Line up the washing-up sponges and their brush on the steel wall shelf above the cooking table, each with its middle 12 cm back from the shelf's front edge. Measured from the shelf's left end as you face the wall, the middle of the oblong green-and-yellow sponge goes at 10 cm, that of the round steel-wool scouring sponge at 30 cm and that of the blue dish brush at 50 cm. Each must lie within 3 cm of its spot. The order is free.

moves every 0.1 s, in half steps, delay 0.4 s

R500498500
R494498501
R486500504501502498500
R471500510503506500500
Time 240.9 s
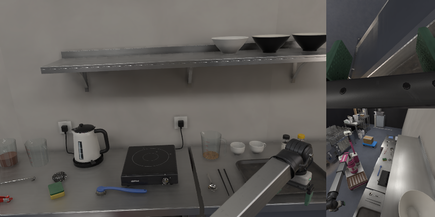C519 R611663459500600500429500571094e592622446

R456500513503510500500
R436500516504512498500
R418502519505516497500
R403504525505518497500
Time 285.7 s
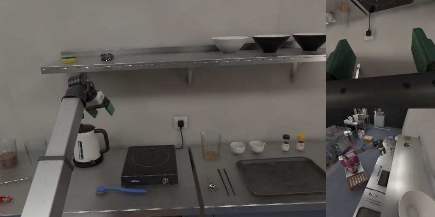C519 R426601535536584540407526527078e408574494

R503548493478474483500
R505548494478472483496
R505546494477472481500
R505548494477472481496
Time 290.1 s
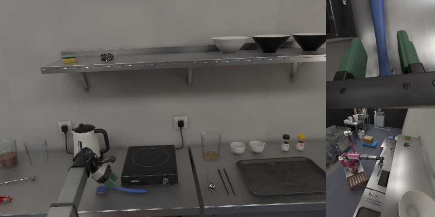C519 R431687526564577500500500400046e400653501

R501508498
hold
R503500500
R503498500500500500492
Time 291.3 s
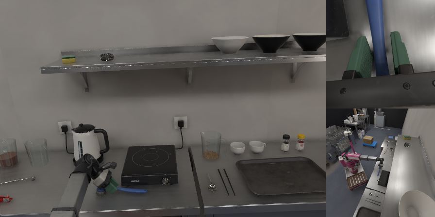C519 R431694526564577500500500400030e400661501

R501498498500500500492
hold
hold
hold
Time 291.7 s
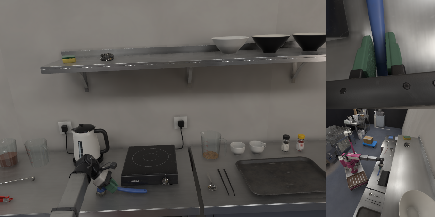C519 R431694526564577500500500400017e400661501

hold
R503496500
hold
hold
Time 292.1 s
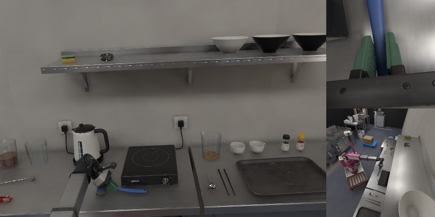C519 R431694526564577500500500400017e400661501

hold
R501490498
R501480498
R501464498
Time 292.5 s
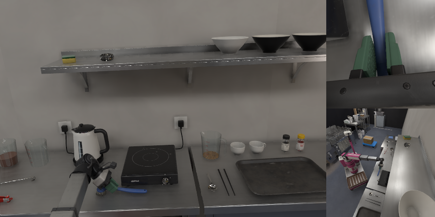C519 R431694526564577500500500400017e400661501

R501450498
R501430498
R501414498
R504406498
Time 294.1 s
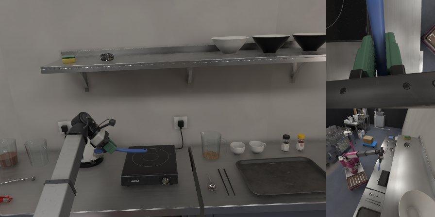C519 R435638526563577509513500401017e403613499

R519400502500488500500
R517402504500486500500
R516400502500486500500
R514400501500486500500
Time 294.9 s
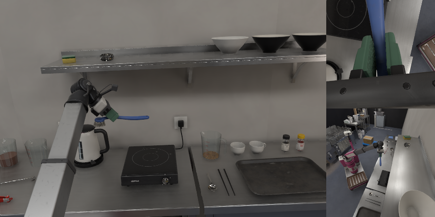C519 R441599527561577520531500405017e410577496

R518402499500486500500
R517400501501488498500
R516398502500488500500
R519396502500486500500
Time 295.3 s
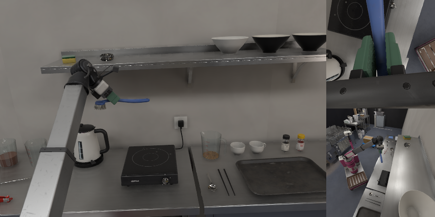C519 R443580527558577526540500409017e413559495

R519398502500486500500
R519400502501486498500
R518404509500488500500
R521406525500486500500
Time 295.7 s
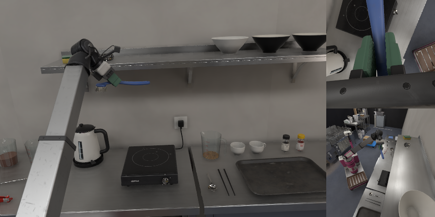C519 R447557528555577532549500413017e418536494

R523414544500486500500
R527432565501486498500
R529454579500488500500
R528478589500490500500
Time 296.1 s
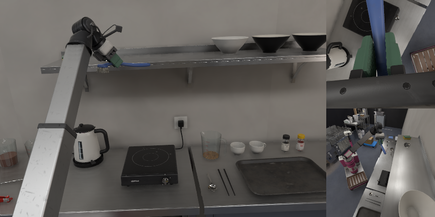C519 R449541529553577536556500417017e421522493

R528492594502492501500
R526504595
R525510594
R522510592
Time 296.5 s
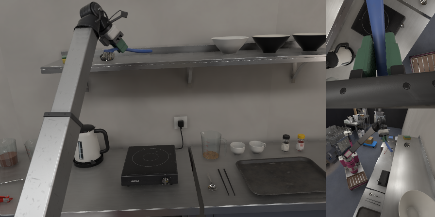C519 R454529543549577541564500423017e427509503

R520512593
R519512592
R517514591
R518514589
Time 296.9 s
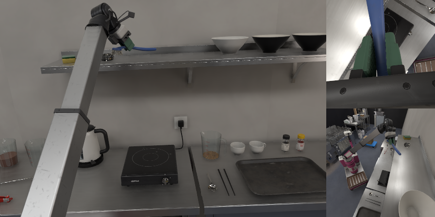C519 R459530562548577542566500425017e433508521

R519512582
R519508569
R516506554
R513502536
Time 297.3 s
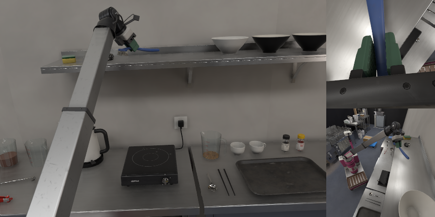C519 R463534583548577542566500425017e437511543

R511498522
hold
R503496502
hold
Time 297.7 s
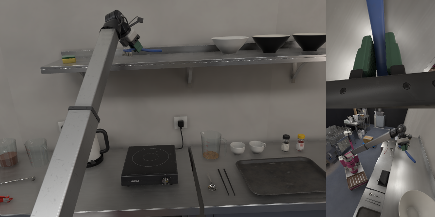C519 R466536595548577542566500425017e439513553

hold
hold
R504498498
R504500498
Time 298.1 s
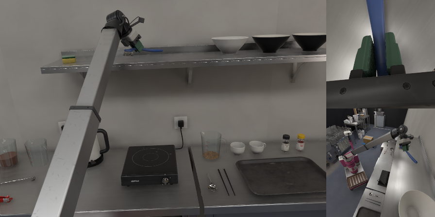C519 R466536597548577543566501425017e440513556

R503504500
R503504500
R503504500
R504504498
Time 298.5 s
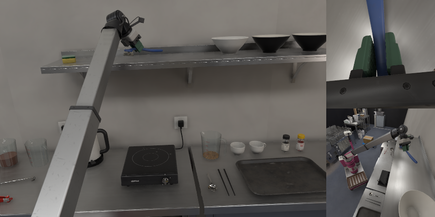C519 R467536597548577543566501425017e440513556

R504506498
R504506498498500499500
R502504497
R501504498
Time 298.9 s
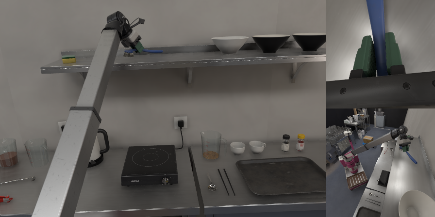C519 R467537597548577543566501425017e440514556

R502504497
R504506498
R504506498
R504506498
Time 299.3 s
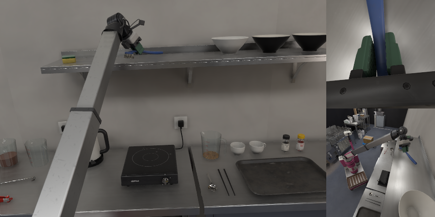C519 R467539597548577542566500425017e440515557

R504504498
R504504498
R503504500
R503504500
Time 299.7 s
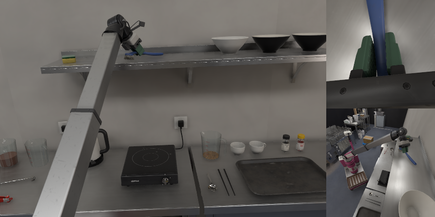C519 R467540597548577542566500425017e440517556

R501496498
hold
hold
hold
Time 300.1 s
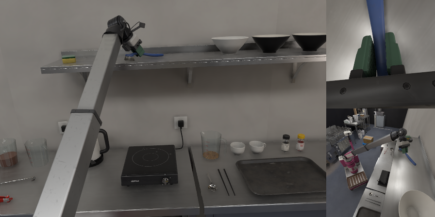C519 R467542597548577542566500425017e441518557

hold
hold
R504498498500500500540
R503498500500500500540
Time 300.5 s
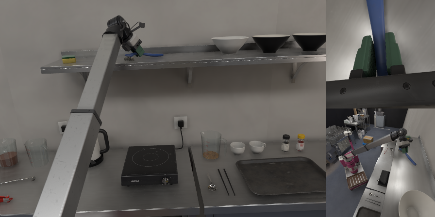C519 R467542597548577542566500425017e440518557

R501498498500500500540
R501498498500500500540
R502496497500500500539
hold
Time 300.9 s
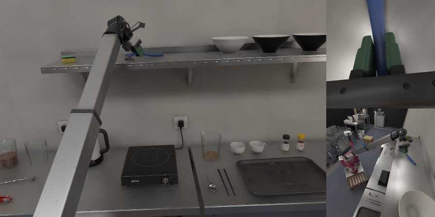C519 R467542597548577542566500425017e441518556

hold
hold
hold
R498492496
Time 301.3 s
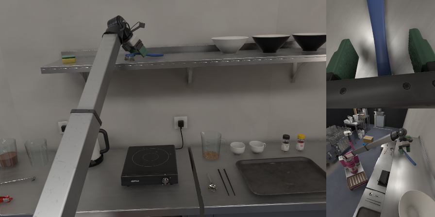C519 R467541597549577542566499425094e440518557

R495484491
R487472484
R482462478
R474452472
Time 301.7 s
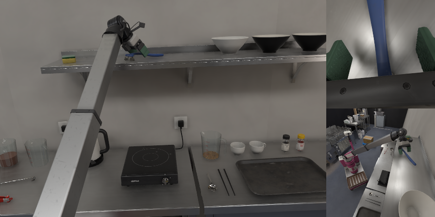C519 R467541597549577542566499425094e440518557

R469444465
R467444455
R468454447
R473470435
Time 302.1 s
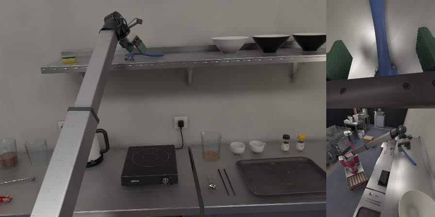C519 R464536594549577542566499425094e438514554

R477482426
R483492422
R487498423
R487500423
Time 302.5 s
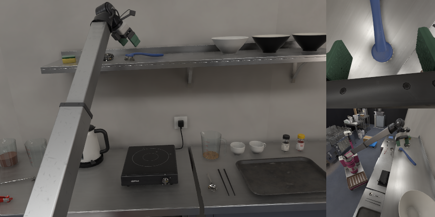C519 R456526583549577542566499425094e430504544

R486502422
R484504423
R486504425
R486502425
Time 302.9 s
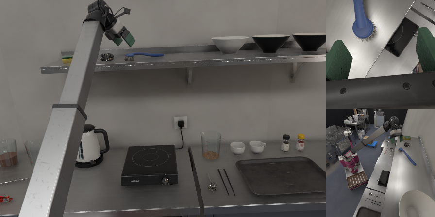C519 R452525568549577542566499425094e427504529

R487500426
R491500434
R496500448
R499500463
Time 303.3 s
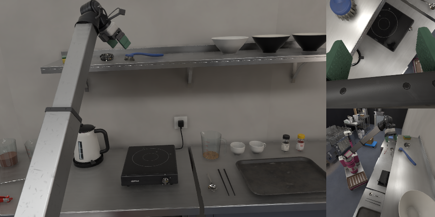C519 R449526553549577542566499425094e423506514

R500498477
R502498488
hold
hold
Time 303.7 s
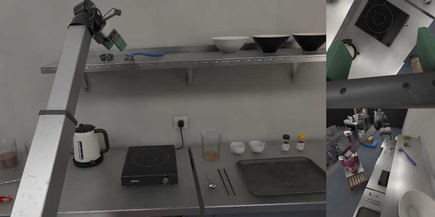C519 R447527543549577542566499425094e421507506

hold
hold
hold
hold
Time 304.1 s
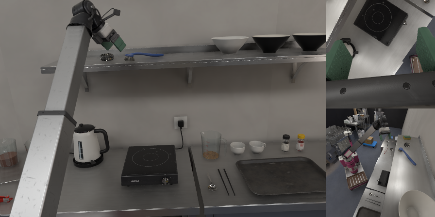C519 R446527541549577542566499425094e421507503

hold
hold
hold
hold
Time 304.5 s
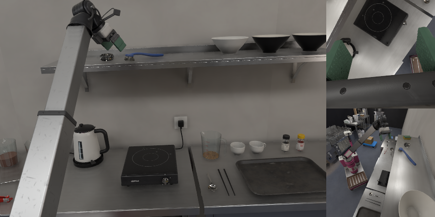C519 R446527541549577542566499425094e421507503

hold
hold
hold
hold
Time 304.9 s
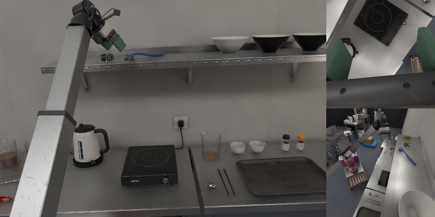C519 R446527541549577542566499425094e421507503

hold
hold
hold
hold
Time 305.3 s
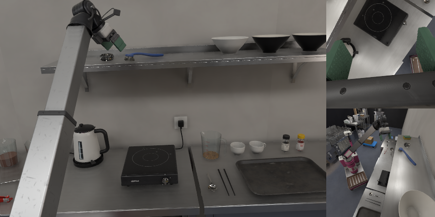C519 R446527541549577542566499425094e421507503

done
